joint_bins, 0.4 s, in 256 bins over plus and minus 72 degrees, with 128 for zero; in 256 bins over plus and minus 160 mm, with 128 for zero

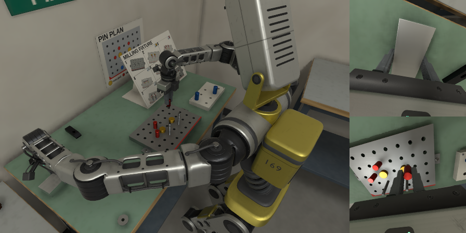R joints 94 18 -88 89 -86 94 -119, 452 -34 127, -1 -1 -100, 16 -99 0, 19. L joints 84 54 -95 49 94 -80 -79, 522 494 21, 0 0 -100, 96 27 0, 58. Torso joints 405. Base. Camera -83 535 740, 48 -56 -67, -74 -67 2

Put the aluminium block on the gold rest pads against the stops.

122 122 124 123 122 122 128 0 128 128 128 128 128 128 128 110 128 128 128 128
